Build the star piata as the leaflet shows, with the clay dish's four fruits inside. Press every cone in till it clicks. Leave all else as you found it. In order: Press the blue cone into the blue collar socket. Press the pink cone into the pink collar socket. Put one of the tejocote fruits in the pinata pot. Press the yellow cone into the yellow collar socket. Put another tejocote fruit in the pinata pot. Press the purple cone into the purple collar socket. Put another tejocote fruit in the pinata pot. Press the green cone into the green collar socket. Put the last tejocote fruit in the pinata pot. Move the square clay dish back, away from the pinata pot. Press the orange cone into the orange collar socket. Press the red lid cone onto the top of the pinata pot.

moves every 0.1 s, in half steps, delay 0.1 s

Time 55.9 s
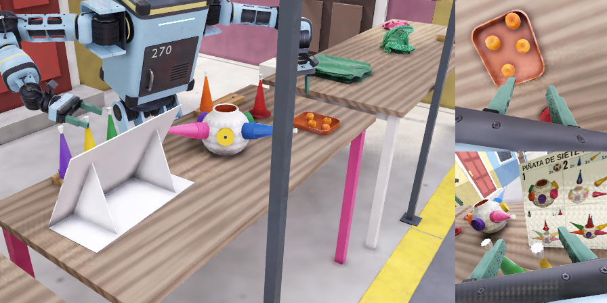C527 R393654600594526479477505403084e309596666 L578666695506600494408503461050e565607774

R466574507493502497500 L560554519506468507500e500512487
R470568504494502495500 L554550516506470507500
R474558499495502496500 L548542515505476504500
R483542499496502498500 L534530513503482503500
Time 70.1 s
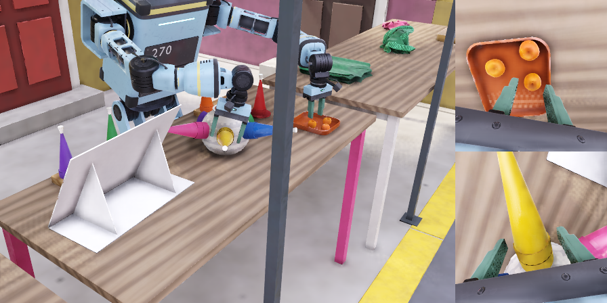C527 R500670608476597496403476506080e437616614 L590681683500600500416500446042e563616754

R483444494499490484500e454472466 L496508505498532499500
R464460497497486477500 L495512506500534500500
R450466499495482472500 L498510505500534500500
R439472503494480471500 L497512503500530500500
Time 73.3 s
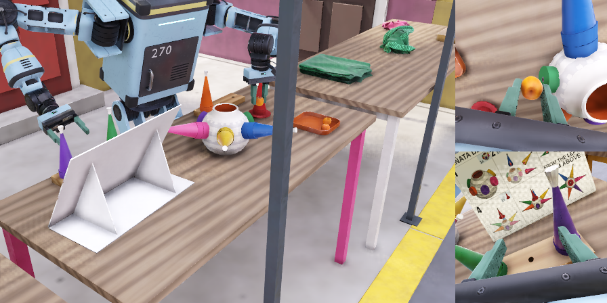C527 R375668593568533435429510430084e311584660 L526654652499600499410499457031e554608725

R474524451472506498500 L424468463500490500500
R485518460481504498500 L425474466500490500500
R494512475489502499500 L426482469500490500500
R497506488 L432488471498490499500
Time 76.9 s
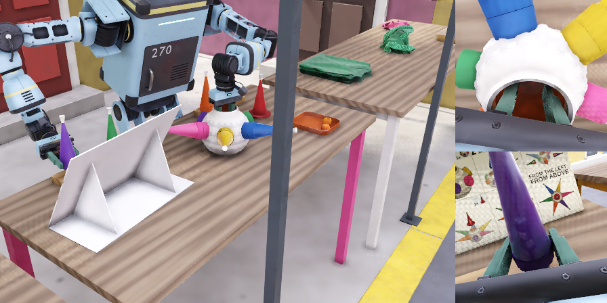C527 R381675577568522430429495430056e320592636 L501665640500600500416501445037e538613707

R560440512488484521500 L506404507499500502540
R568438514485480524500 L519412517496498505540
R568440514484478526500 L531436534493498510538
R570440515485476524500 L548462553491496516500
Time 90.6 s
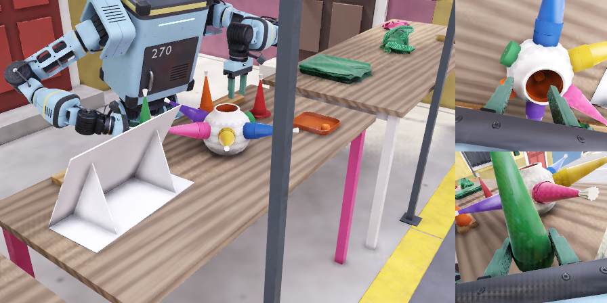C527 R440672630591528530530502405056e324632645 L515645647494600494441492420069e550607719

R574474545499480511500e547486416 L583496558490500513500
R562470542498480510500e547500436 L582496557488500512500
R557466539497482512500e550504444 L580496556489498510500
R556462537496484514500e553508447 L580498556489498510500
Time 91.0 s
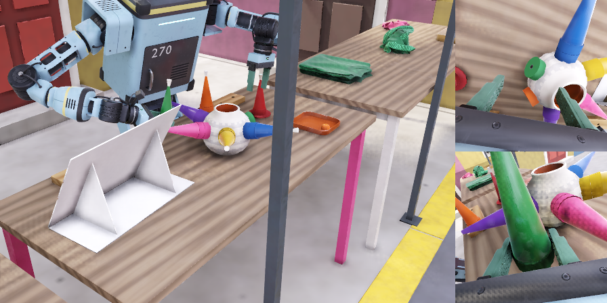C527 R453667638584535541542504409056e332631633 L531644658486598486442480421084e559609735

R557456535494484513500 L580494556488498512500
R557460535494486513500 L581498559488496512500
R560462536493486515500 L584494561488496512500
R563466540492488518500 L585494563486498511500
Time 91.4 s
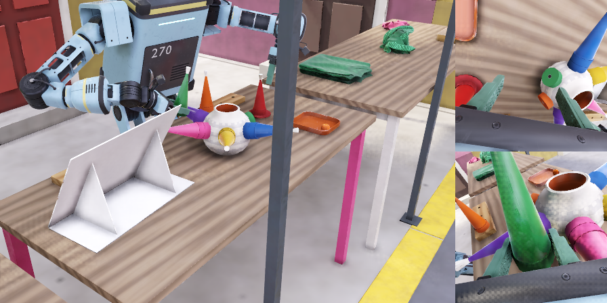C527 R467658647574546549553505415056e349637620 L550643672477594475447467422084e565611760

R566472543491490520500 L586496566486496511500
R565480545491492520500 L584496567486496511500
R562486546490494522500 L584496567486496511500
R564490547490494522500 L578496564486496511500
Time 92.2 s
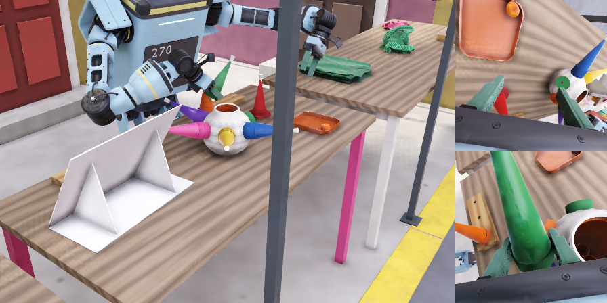C527 R496653665549575545559509420056e404644614 L581641697467584457456446428084e562611787

R579514510482500525500 L506500505
R577518504480500524500 L502500501500498500500
R579520501480500524500
R578524498479502526500
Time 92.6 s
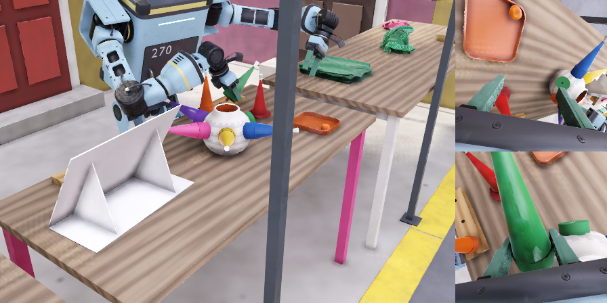C527 R513657666534588534557509419056e429637618 L582641698467584456457445428084e562611787

R579528496478504525500
R574534492476504524500
R570540486473504525500
R561542482474504523500
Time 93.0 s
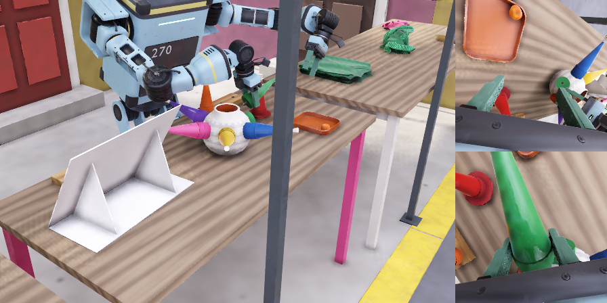C527 R529664665516597516554506416056e450626630 L581641698467584456457446428084e562611787

R551542479478504519500
R538536480483504514500
R523526484487502509500
R511516490493502506500
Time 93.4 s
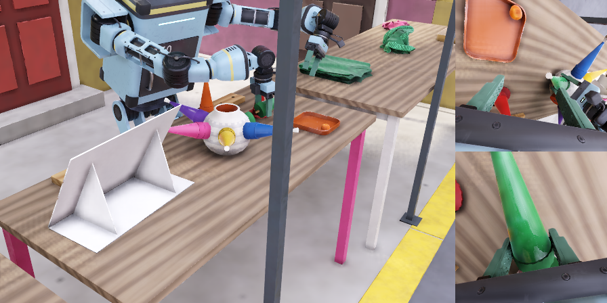C527 R537671661504600503551500414056e460621641 L582641698467584456457446428084e562611787

R504508495
hold
hold
hold
R495502498 L501504498499504497500
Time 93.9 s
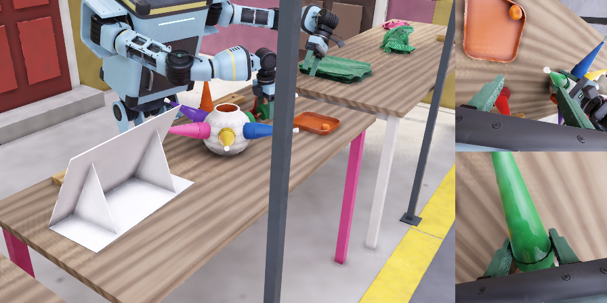C527 R538672661503600502551500414056e461620643 L581641698467584456457445428084e562611787

R487506494 L502508496500508496500
R480510491501500498500 L504516491499514493500
R479512488 L507522485499520488500
R479510488 L508528482499526484500
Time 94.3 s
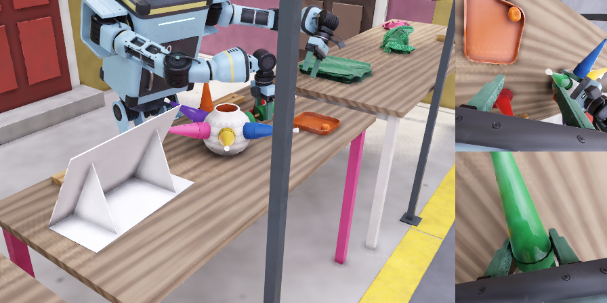C527 R535674659504600502551500414056e458623638 L582643696467585458449447432084e563612784

R483506490502500501500 L510530483499530482500
R483504490 L513532482500532480500
R484504493 L514530480500530480466
R484504491 L511532481499530482500
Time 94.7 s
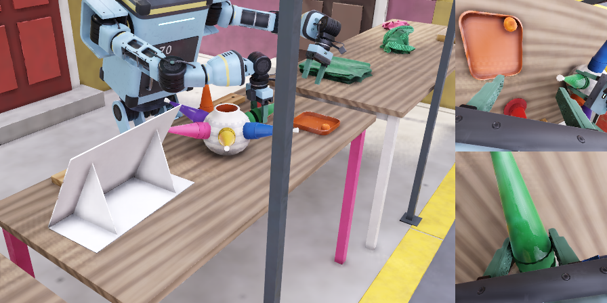C527 R532675657504600503551500414056e455624635 L584649693470588464431454444084e564613779

R484504491 L511532481498530481500
R485504493 L511532481498532481500
R489504495 L513530482499532482500
L512530479499530482500
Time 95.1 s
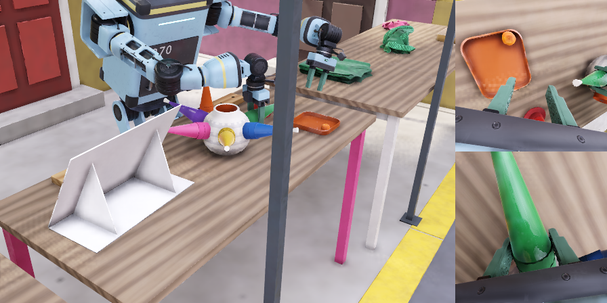C527 R529676656504600503551501414056e452626632 L587657688476592470413466466050e564616771

L512530479500530480500
L514530480500530480500
L514528478499530482500
L514530478499530482500
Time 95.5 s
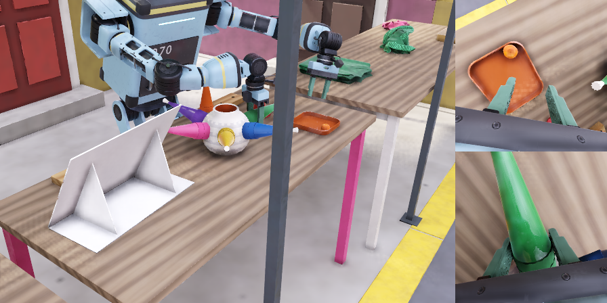C527 R528676656504600503551501414056e452626632 L590663684483595475403479486050e563617765

L513530477499532482500
L514528478498532479500
L514528480500530480500
L514530480499530482500
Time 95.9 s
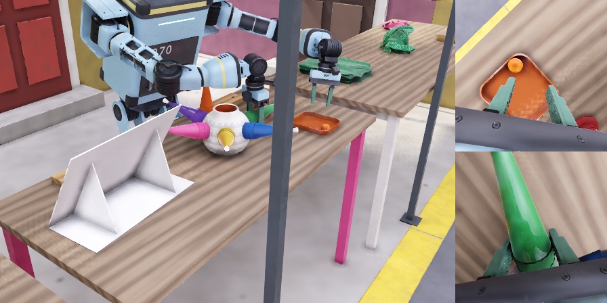C527 R528676656504600503551501414056e452626632 L594670679491597478401493510050e563619759

L514528478499530482500
L512526479499528484500
L510520483500524487500
L508516488501516489500
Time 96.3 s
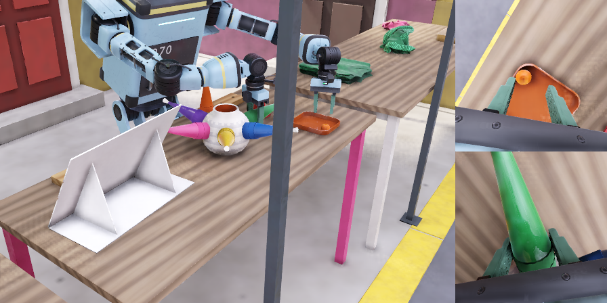C527 R528676656504600503551501414056e452626632 L596676675498598479405505531050e562620754

L505510494501510494500
R497502497 L502504496
hold
hold
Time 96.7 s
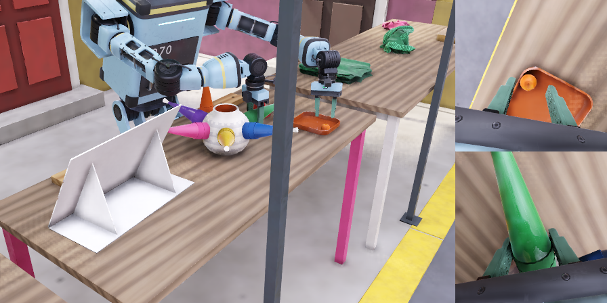C527 R528676656504600503551501414056e452626632 L597677673501598479408509537050e561621753

hold
R499502497500502500524 L504508502500500500492
L506520505
R501500498500500500500 L510538507
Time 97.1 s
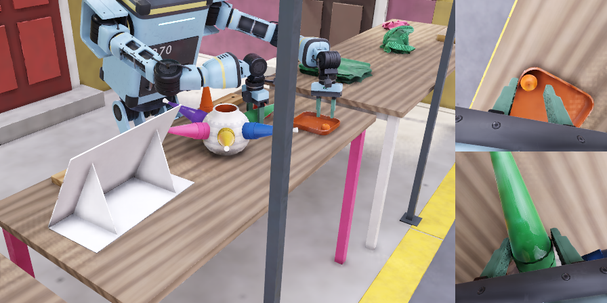C527 R528676655504600503550501413069e452626632 L598679674501598479408509537042e561621753

L513548506
R502488501 L510552502
R502474501 L505546498
R498452499 L502534495
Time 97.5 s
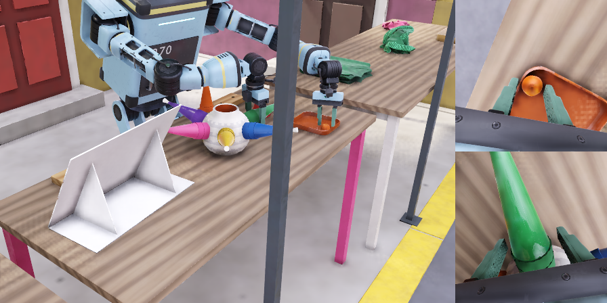C527 R529674655504600503550500414080e452625632 L600688674501598479408508537042e560624751

R493436497499502497500 L502522496501500498488
R478428486501502494500 L501512498
R462432478502504490500e462494454 L498510499500500500500
R446446469501506487500
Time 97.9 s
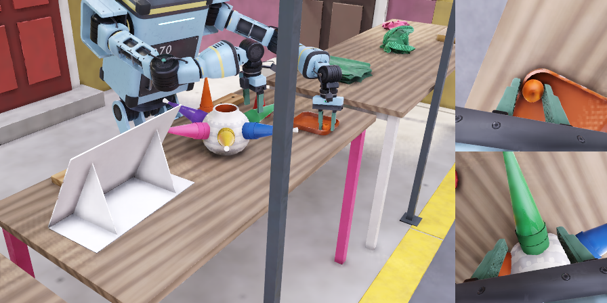C527 R525660653507600503549499413080e451620628 L601692674501598479408509538036e559626749

R435458464502506486500 L498508499
R430462461503506484500 L497500501
R428466460503506484500 L497488501500498500504
R429468463503506484500 L495466498
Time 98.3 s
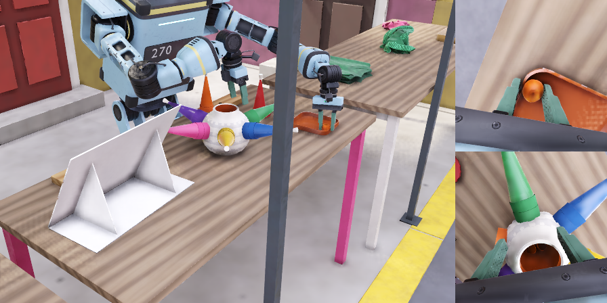C527 R509650645521598504544494410080e432622612 L600691674501598480408509538034e559626750

R425468466503506484500 L489446495500496500500
R420468463503506484500 L475440488501492503500
R416466462503508484500 L458444481503488503500
R413464460504508482500 L440452473503482503500
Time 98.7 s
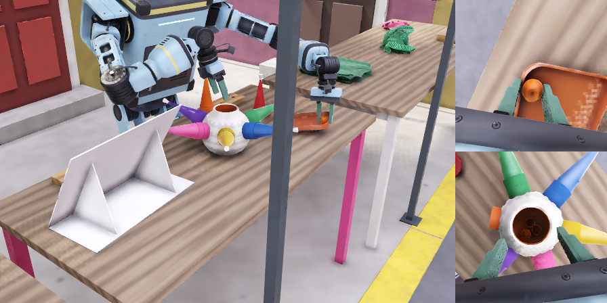C527 R495644638532595504539490409080e417623606 L597681672501598480406508534034e561623752

R410462461504508482500 L426460469505478504500
R407460462503508484500 L419464465504476506500
R407458464503510484500 L417466464504476506500
R407458464506510483500 L418470467505478504500
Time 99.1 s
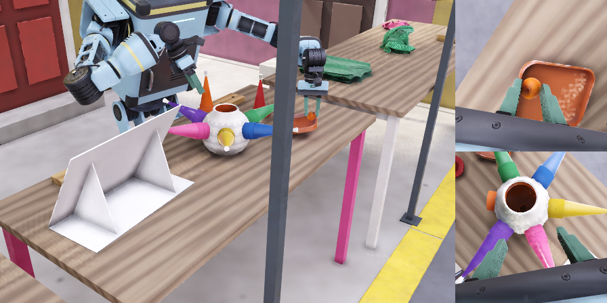C527 R473634628547588503530487406080e383621601 L578672664501599483401504516031e561620749

R408458465506510483500 L422470469505478504500
R413460469503512484500 L427470471505480504500
R419466474503512484500e361446549 L433474474503482503500
R430470479504510486500 L438478476503482503500e494490471
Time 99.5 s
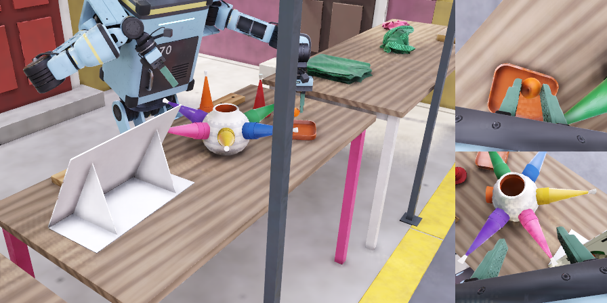C527 R454625621558581501520487403080e352611608 L563666658501599486400501502031e559620742

R444476483503506488500 L446478480503484503500
R453478487502506490500 L452478480504486502500
R463484490502506492500 L441480480503484503500
R473486492501504494500 L434474476503482503500
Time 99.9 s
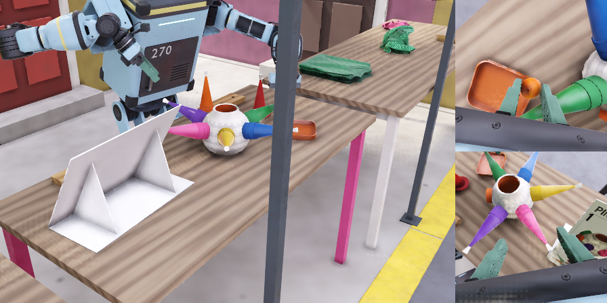C527 R443620618564577499515486402080e331588623 L550661653500599489401499489031e557618736

R483494494 L427472473504480502500
R493498497501502498500 L423472471505480502500
L422472473505480502500
L422468473504480502500
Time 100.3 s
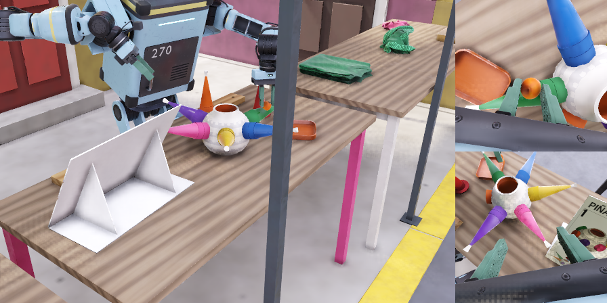C527 R441619618566575498513487402080e328582627 L536656648500600492403498476031e554617728

L421468475504478502500e474474451
L419472474504478502500e472468450
R500500500 L421478475504478502500e467474452
L420484477504480502500e464472453
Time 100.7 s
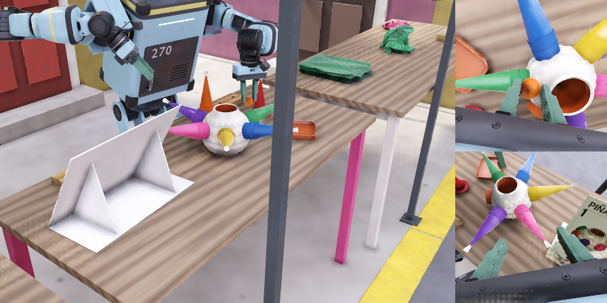C527 R441619618566576498513487402080e328582627 L517649642500600495409498459031e546611714

L430490481504482500500e467472456
L437496484506484501500e465484460
L452498489506486501500e472492470
L469498495503492499500e481486483
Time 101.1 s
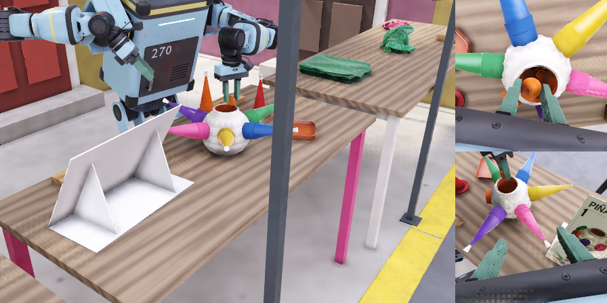C527 R441619618566576498513487402080e328582627 L503647638500600499415499448031e539607706

L486502498e493490492
L494498499500498500500
hold
L500498500
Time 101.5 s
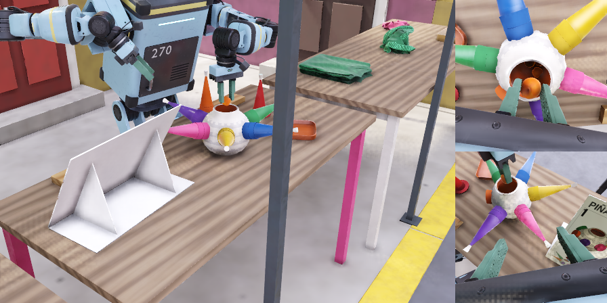C527 R441620618565576499513487402080e328582627 L501648638500600500416500446031e538605705

hold
L500506500
L498516504
L498532505
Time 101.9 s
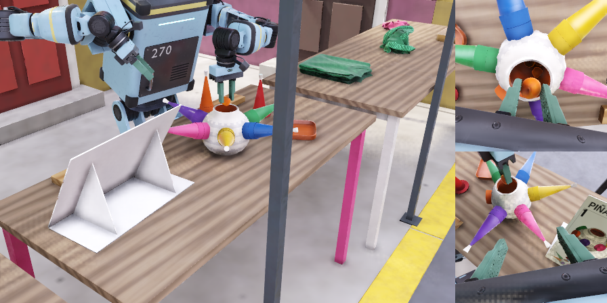C527 R441619618566576498513487402080e328582627 L501648638500600500416500446031e538606705

L498548504
L499562502502500501500
L499568502
L499570502
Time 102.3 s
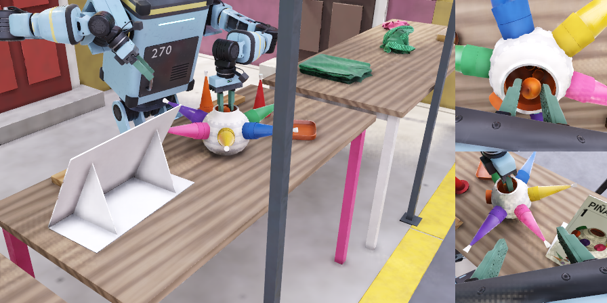C527 R441619618565576498513487402080e328582627 L501662639500600501416500446031e538613706

L500566500
L500552500
L499536502
L500520500
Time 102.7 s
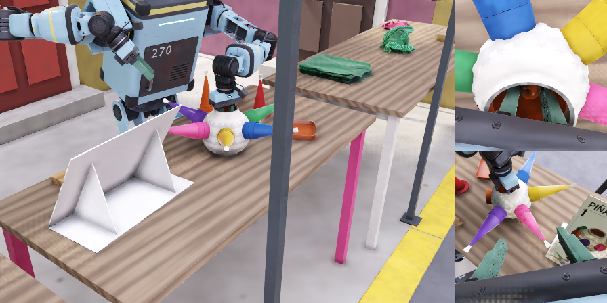C527 R441619618565576498513487402080e328582627 L501673639500600500416500446031e537618707

L500510500500500500515
L500504500500500500507
L500502500
L500494500
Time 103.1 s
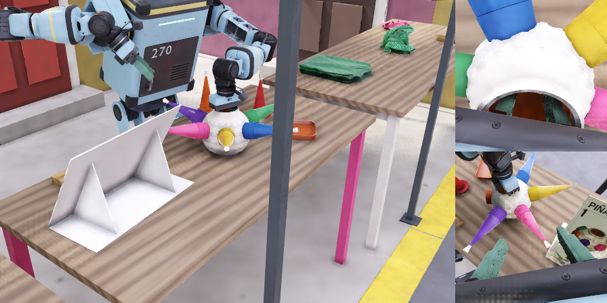C527 R441619618566576498513487402080e328582627 L501674639500600500416500446038e537619707

L500482500
L500458500
L500434500
L503414499
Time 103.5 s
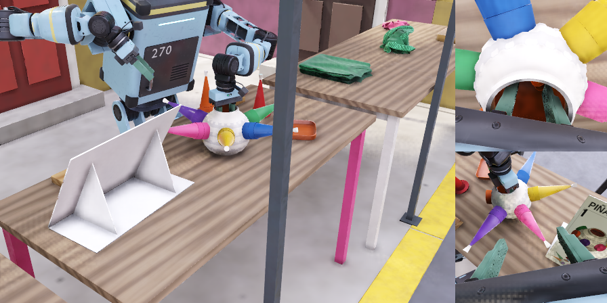C527 R441619618566576498513487402080e328582627 L501666639500600500416500446038e538615707

L504404502
L512414512499496502500
L523436522499492502496
L539468535499486502500
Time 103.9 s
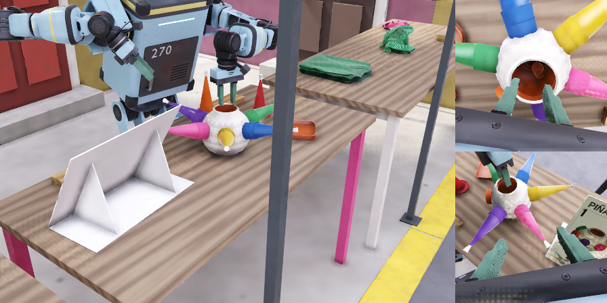C527 R441619618566575499513487402080e328582627 L503648642499600499417499444034e541606708

L548494548498482504500
L556512556498480504500
L558520560498480504500
L558526560497478503500
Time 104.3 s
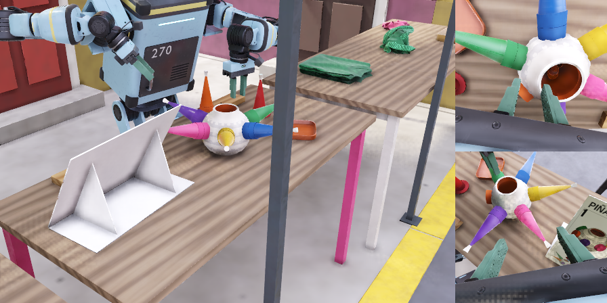C527 R441619618566575499513487402080e328582627 L515649653497600497426496433034e552609721

L560530561497476503500
L561532563498476504500
L559532564498478504500
L557532563498478504500
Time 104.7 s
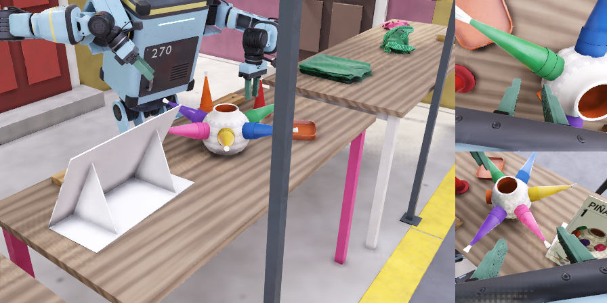C527 R441619618566575499513487402080e328582627 L528656667496600494439493421034e560614740

L557530559497478503500
L556532554497478501500
L556534550497478501500
L559536544497478503500
